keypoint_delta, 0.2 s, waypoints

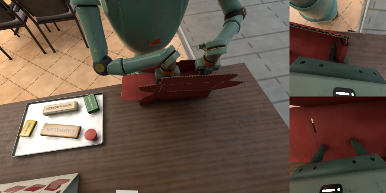R 78 667 452, 0 100 -1, 98 0 18, 80. L 275 667 512, 0 100 10, 100 0 2, 10. Base. Camera 1482, -4 86 50, 100 5 0

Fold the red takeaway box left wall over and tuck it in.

R499509501499500503499501503 L500497490496497521505497521 B500500500
